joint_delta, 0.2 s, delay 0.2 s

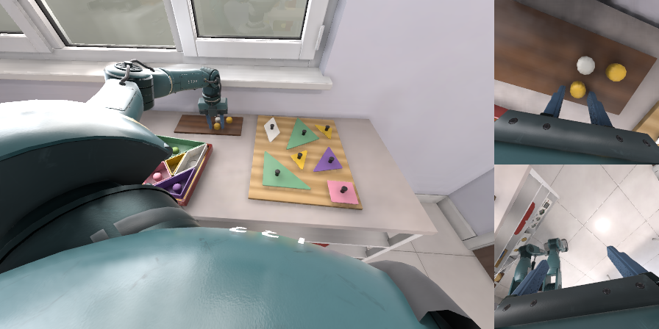R joints 48 91 -18 125 -71 113 -142, 287 -385 310, 0 0 -100, 0 -100 0, 110. L joints 75 60 -95 49 -84 72 -149, 492 563 31, 0 0 -100, 67 -75 0, 42. Torso joints 342. Base. Head 40 50. Camera 88 49 526, 49 41 -77, 64 -77 0

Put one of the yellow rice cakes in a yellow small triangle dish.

L500500500500500500500496
